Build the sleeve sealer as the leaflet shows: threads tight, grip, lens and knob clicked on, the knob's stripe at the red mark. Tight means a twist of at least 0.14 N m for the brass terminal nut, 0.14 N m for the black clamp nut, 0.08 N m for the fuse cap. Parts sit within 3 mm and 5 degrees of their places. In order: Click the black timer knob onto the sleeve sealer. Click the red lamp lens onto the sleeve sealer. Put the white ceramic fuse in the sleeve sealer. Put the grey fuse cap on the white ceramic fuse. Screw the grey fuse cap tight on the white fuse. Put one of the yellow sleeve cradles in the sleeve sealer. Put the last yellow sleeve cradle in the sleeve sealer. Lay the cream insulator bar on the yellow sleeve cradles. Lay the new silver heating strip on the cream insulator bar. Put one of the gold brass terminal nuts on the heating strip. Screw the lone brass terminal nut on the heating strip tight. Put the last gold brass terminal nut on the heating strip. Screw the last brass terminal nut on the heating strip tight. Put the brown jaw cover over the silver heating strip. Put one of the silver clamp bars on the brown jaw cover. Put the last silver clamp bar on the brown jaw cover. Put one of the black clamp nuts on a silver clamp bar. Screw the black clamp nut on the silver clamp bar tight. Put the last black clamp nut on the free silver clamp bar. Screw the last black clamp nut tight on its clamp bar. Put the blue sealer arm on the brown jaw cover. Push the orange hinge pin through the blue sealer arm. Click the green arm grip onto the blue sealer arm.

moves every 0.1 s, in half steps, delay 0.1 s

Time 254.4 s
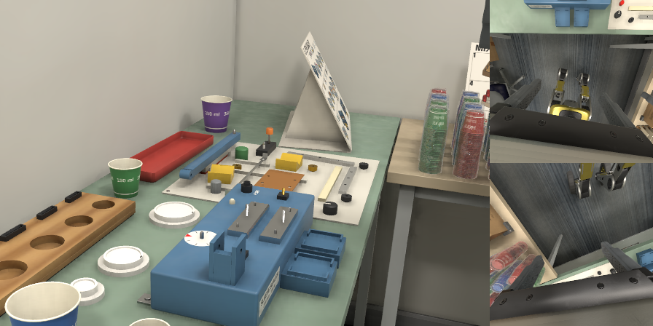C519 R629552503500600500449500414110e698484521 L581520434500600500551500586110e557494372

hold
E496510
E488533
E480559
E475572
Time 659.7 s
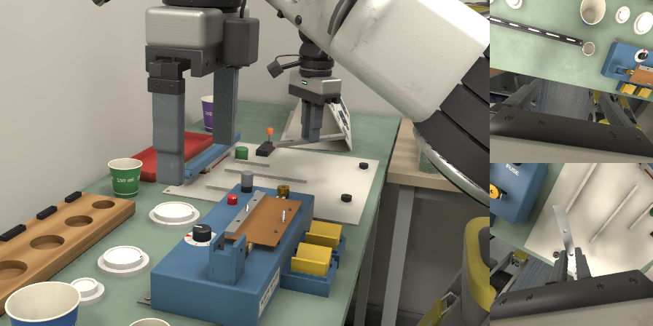C519 R536581524500600501448500586015e592530570 L493541369500600500531500595110e537518322

R483498434497464499500
R483500434500466500500
R486502435500466500500
R486502435500464500500
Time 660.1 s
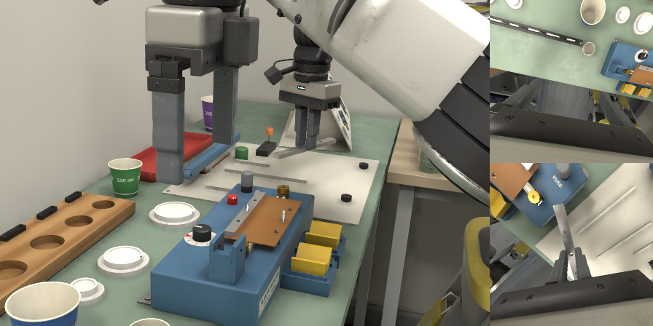C519 R532581509500600500426500567015e574534565 L493541369500600500531500595110e537518322

R485500433500464500500
R483500434498466501500
R483500434498466501500
R483500434500466500500
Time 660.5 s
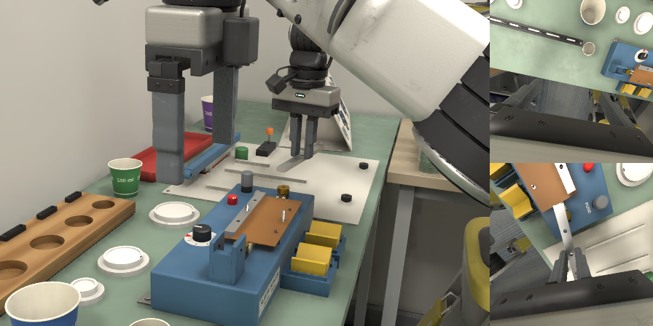C519 R529581496500600500412500548015e563535559 L493541369500600500531500595110e537518322

R482498428500476500500e432496448
R480496420500486500500
R479496414
R479496409498498501500
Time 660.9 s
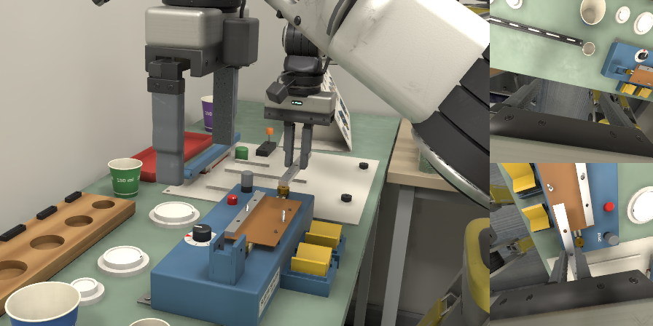C519 R526581481501600501405500531015e548535548 L493541369500600500531500595110e537518322

R479500409
R481502413
R481510426
R483518441
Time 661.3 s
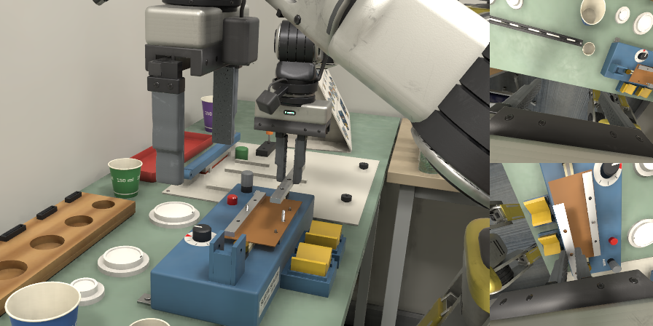C519 R521580462501600500405501531015e536535532 L493541369500600500531500595110e537518322

R489528467
R497530490
R501520502
R501510502
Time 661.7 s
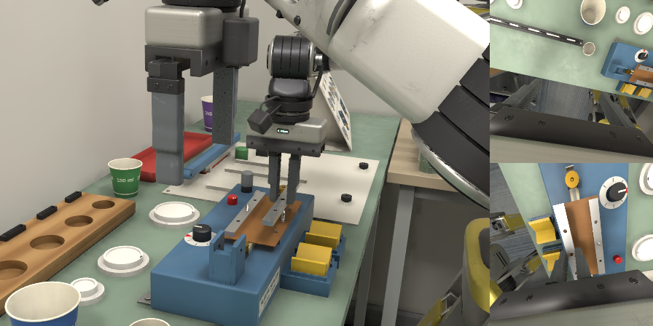C519 R519586454500600500405500531015e532538524 L493541369500600500531500595110e537518322

hold
R502500499
hold
hold
hold
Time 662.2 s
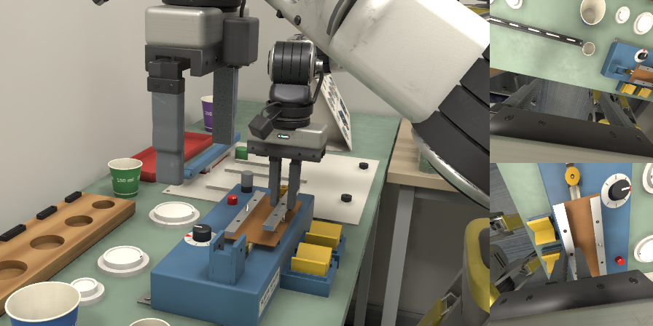C519 R519587454500600500405500531015e533539525 L493541369500600500531500595110e537518322

R500500500
R503502501
R504504500
R503504501
R500504500
R500504500
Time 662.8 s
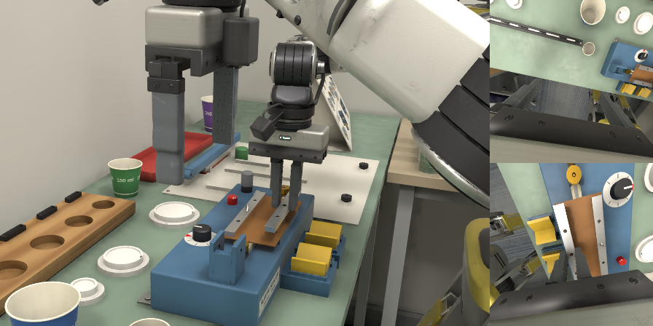C519 R520588454500600500405500531015e533539525 L493541369500600500531500595110e537518322

R500504500
R500506500
R498508501
R498508501
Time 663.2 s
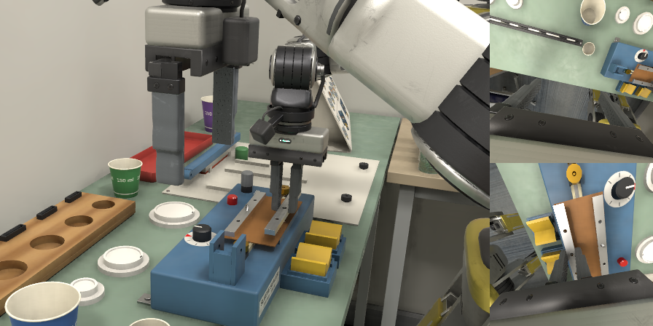C519 R520589454500600500405500531015e533540525 L493541369500600500531500595110e537518322

R500506500
R501506502
R501506502
R500504500
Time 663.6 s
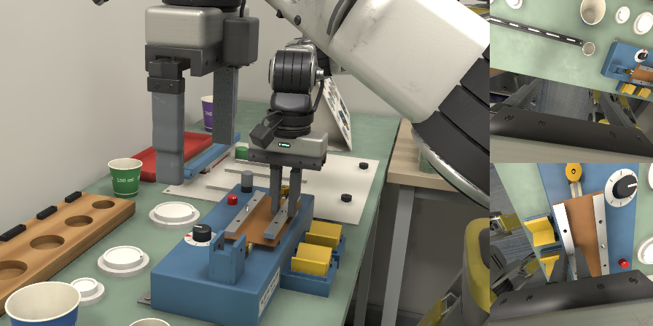C519 R520590454500600500405500531015e533540525 L493541369500600500531500595110e537518322

R502504499
R502504499
R500504500
R500504500
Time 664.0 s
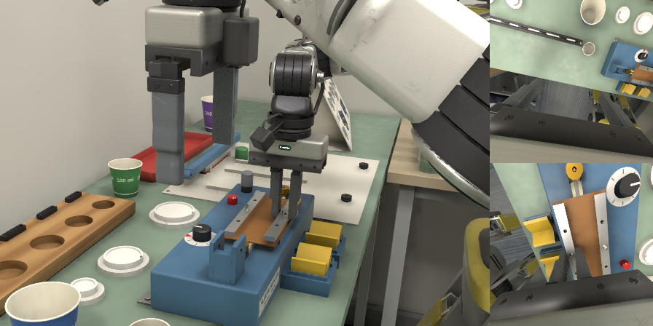C519 R520591454500600500405500531015e533541525 L493541369500600500531500595110e537518322

R500504500
R500504500
hold
R500502500
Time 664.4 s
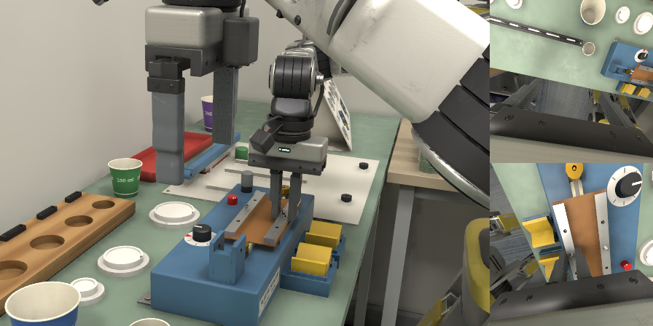C519 R520592454500600500405500531015e533541525 L493541369500600500531500595110e537518322

R501502502
hold
R501504502
hold
R500500500
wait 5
R501500502500500500519
hold
hold
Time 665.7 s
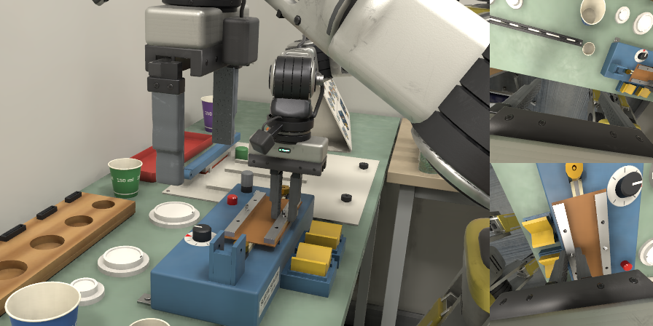C519 R520592454500600500405500531021e533541525 L493541369500600500531500595110e537518322

hold
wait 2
R500494500
R500478500
R503464505
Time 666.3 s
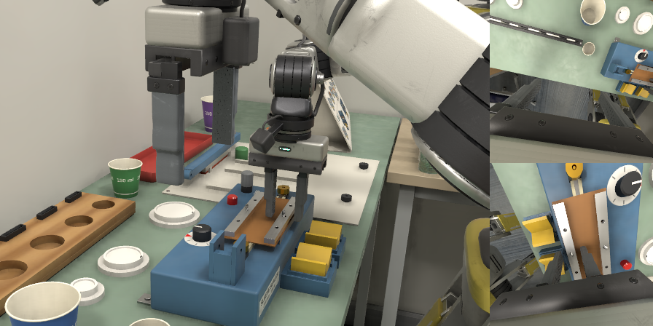C519 R520591454500600500405500531034e534541525 L493541369500600500531500595110e537518322

R509456525
R515458549502500499500
R520474568
R524492580
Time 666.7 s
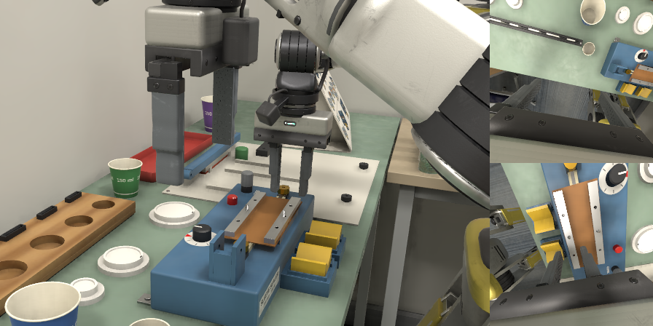C519 R522583461500600500405500531034e535537530 L493541369500600500531500595110e537518322

R528500583
R529504584
R529504584
R529502584
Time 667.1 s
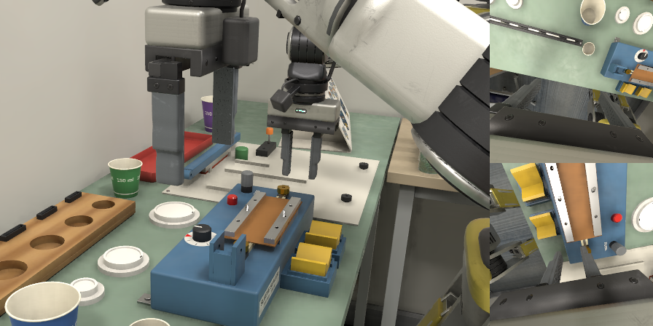C519 R528583479500600500405500531034e546536546 L493541369500600500531500595110e537518322

R528502583
R526502584
R524500584
R524500584
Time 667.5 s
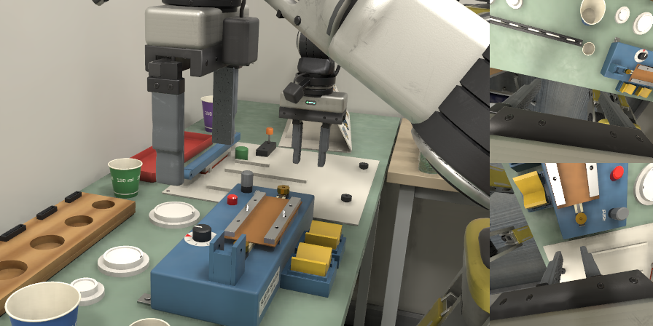C519 R534583499500600500405500531034e568535563 L493541369500600500531500595110e537518322

R527502585
R530504583
R534504582
R536504581
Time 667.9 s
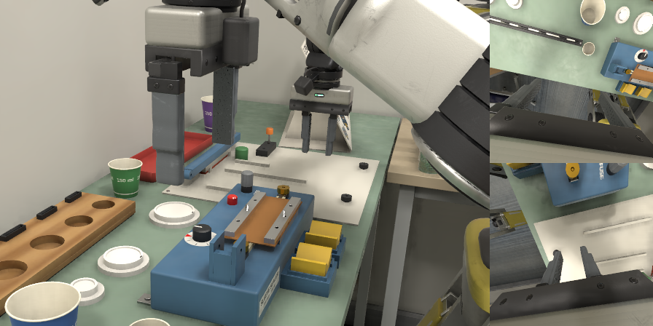C519 R540584515500600500405500531034e585533568 L493541369500600500531500595110e537518322

R542508580
R546510575
R548512574
R547512572
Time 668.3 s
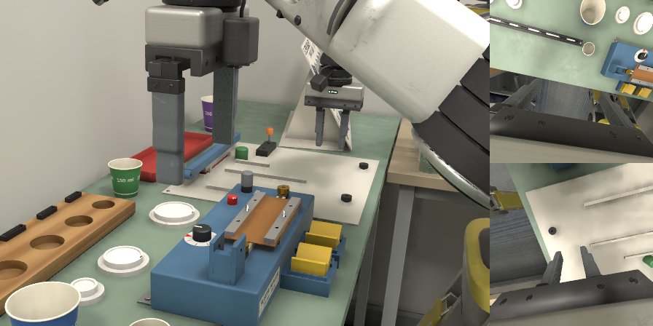C519 R549585532500600500405500531034e607529570 L493541369500600500531500595110e537518322

R545510573
R544510574
R544512574
R545514573e563484474
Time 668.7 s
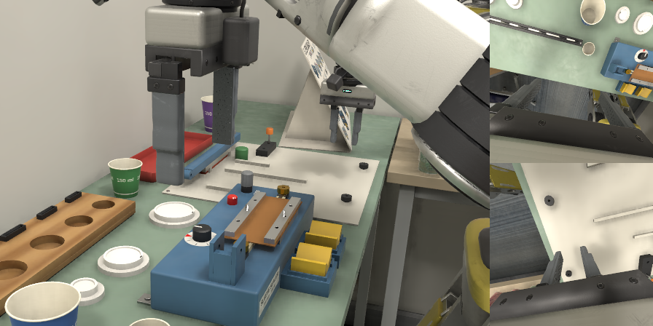C519 R560588549501600500405500531034e629522564 L493541369500600500531500595110e537518322

R547512572
R545514573
R546522571
R543532563
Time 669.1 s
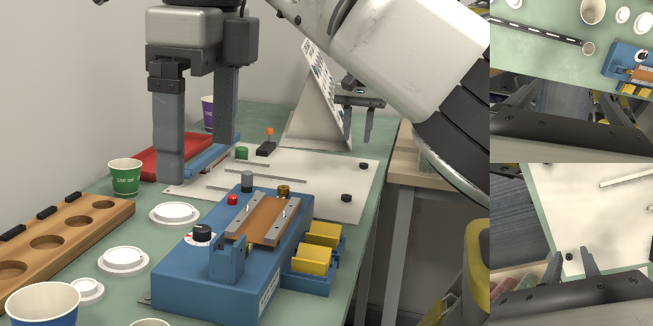C519 R569591563500600500405500531034e638519560 L493541369500600500531500595110e537518322

R534544543
R524550524
R513544511
R506530506
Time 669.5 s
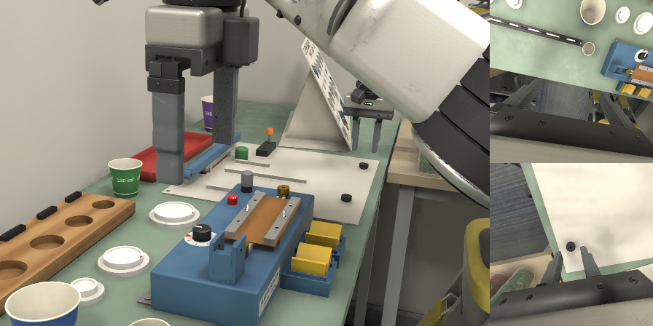C519 R575601571501600500405501531034e640517558 L493541369500600500531500595110e537518322

R502516504
R501506502
R500502500
hold
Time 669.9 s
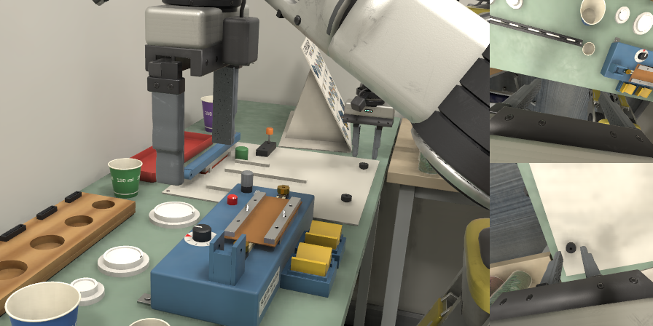C519 R576603572501600500405500531034e640518559 L493541369500600500531500595110e537518322

hold
R499506498500486500500e503506501
R499512498500470500500e501508502
R498514501501464502500
R500516500500468500500
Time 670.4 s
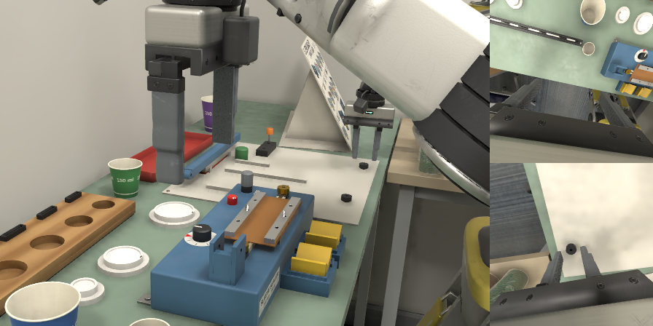C519 R576604571500600501402500521034e639519559 L493541369500600500531500595110e537518322

R500514500500480500500
R499512498500492500500
R499510498
R502508499
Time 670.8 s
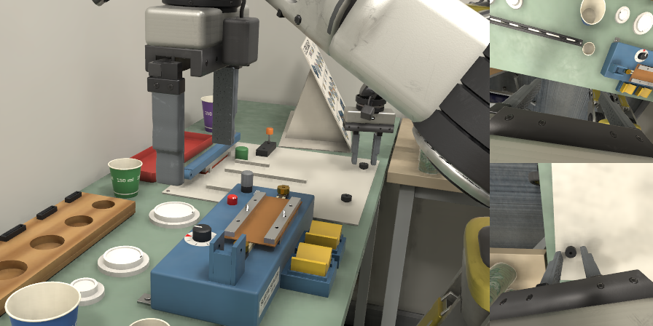C519 R575608571500600501400500505034e638519560 L493541369500600500531500595110e537518322

hold
hold
R500500500
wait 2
R500500500500500500466
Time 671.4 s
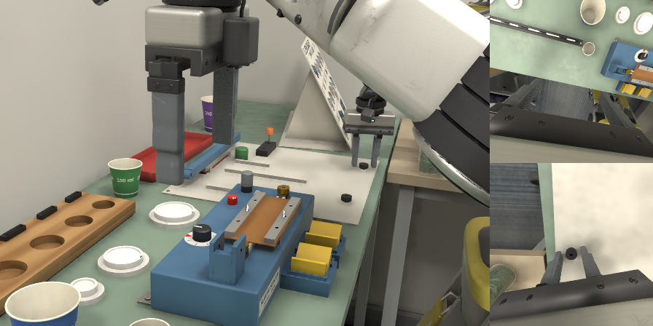C519 R576609571500600501400500505034e638519560 L493541369500600500531500595110e537518322

hold
hold
hold
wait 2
R497482499
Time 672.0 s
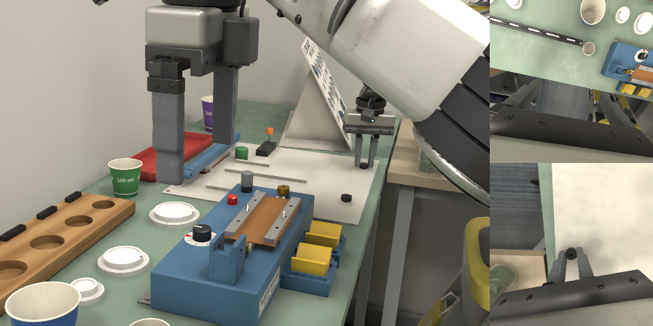C519 R576609571500600501400500505020e638519560 L493541369500600500531500595110e537518322

R493460495
R488440486
R478434475500504500500
R462446459500508500500
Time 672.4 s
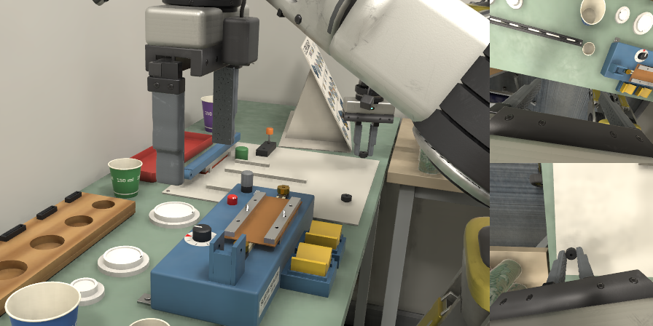C519 R574599569500600501400500505020e640518559 L493541369500600500531500595110e537518322

R450464443500510500500
R444476437500510500500
R445478434500512500500
R444476432498512501500
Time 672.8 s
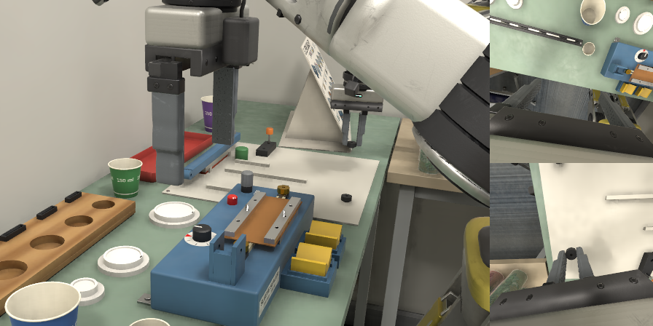C519 R563591557500600501401500513020e635520562 L493541369500600500531500595110e537518322

R444476432498512501500
R447476433498512501500
R447476433500512500500
R447476433500512500500
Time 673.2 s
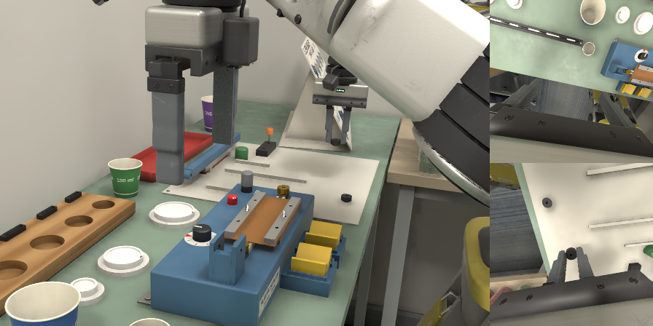C519 R552586543500600501402500522020e621524567 L493541369500600500531500595110e537518322

R444478432500510500500
R447480429500510500500
R447484426498510501500
R452490426e401510491
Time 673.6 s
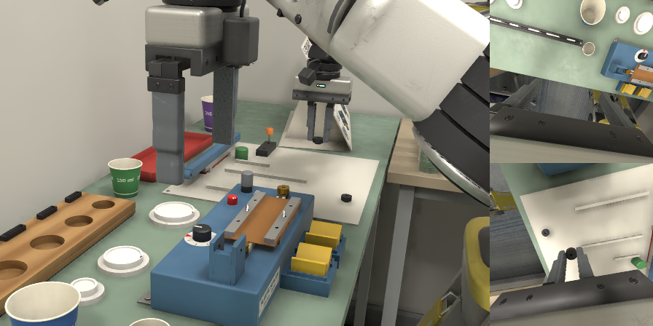C519 R539581526500600501405500530020e596530570 L493541369500600500531500595110e537518322

R454494425
R454496422500500500500
R457498419
R462500419
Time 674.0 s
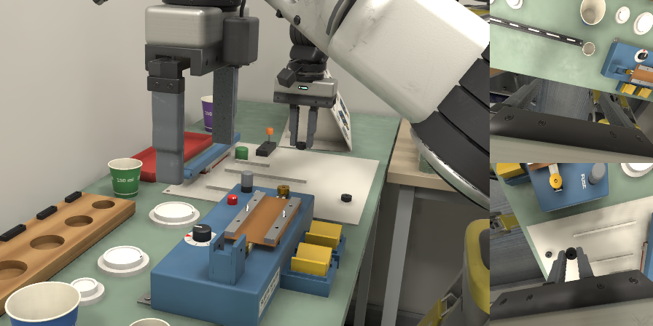C519 R530580512500600501405500531020e579532567 L493541369500600500531500595110e537518322

R463500418
R464500419
R464502419
R462502420
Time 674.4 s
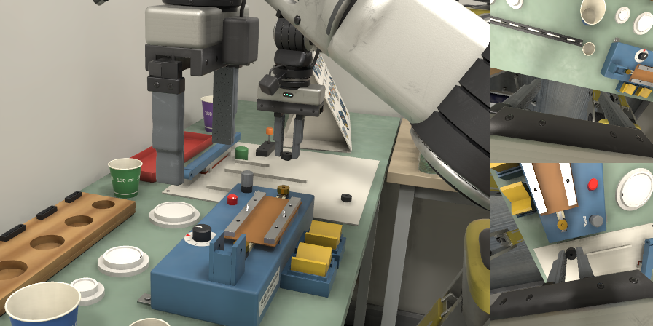C519 R522580495500600501405500531020e560534558 L493541369500600500531500595110e537518322

R460502419
R458500420
R459498422
R461498421
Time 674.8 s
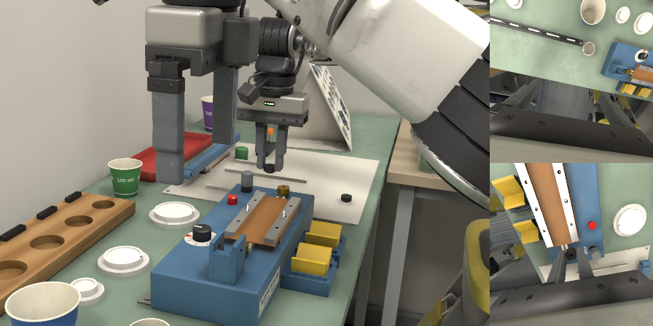C519 R514581477500600501405500531020e544535544 L493541369500600500531500595110e537518322

R461500421
R465508430
R474514446
R486524469
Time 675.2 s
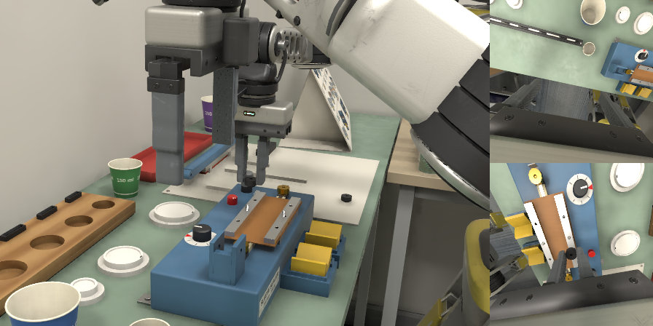C519 R506582462500600501405500531020e534535529 L493541369500600500531500595110e537518322

R494528489
R500520500
R503508501
hold
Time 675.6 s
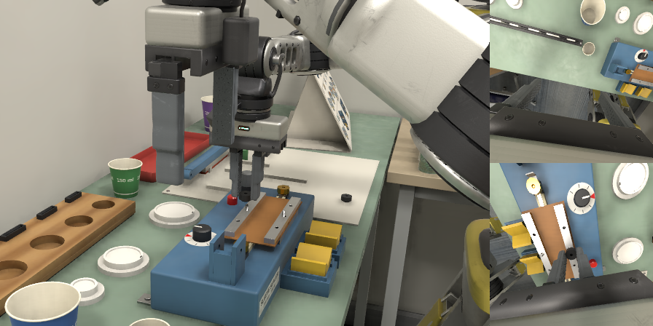C519 R505586459500600500405500531020e533537525 L493541369500600500531500595110e537518322

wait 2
R502502499
R504506498
R505508497
R504506498
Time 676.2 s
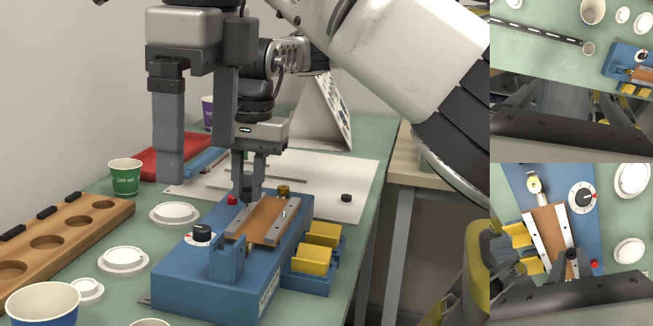C519 R505587459500600500405500531020e533537525 L493541369500600500531500595110e537518322

R502504499
hold
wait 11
R499502498
hold
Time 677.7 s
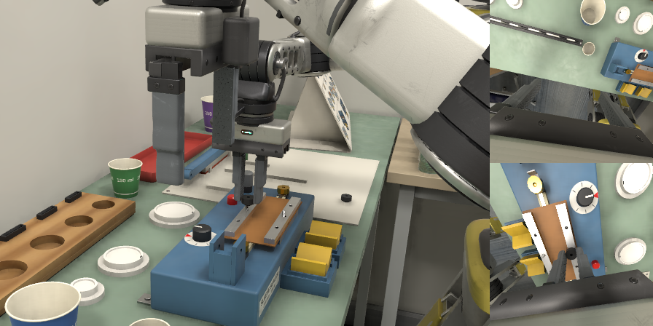C519 R506587459500600500405500531020e533538525 L493541369500600500531500595110e537518322

hold
R502504499
hold
R502504499
R500500500
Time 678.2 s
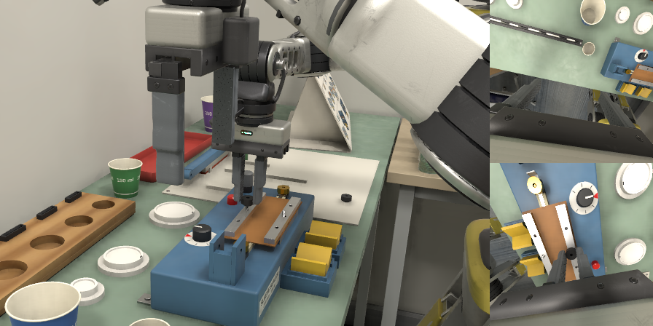C519 R505587459499600500405499531020e533538525 L493541369500600500531500595110e537518322

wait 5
R502502499
hold
R502504499
hold
hold
hold
R503506501
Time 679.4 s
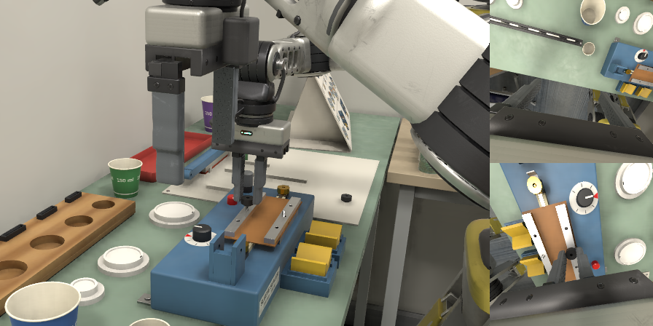C519 R505587459499600500405499531020e533538525 L493541369500600500531500595110e537518322

R504504498
R501502497
R499502498
hold
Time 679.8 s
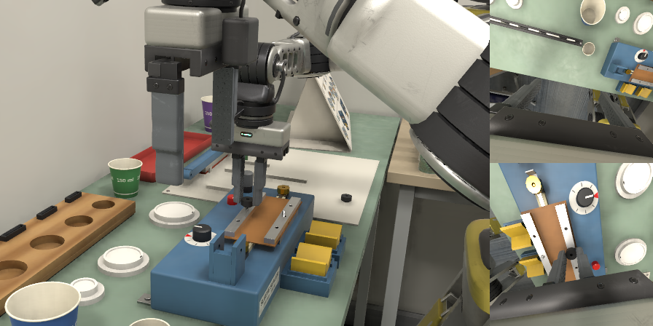C519 R505588459500600501405499531020e533538525 L493541369500600500531500595110e537518322

R500504500
hold
R500504500
R499504498
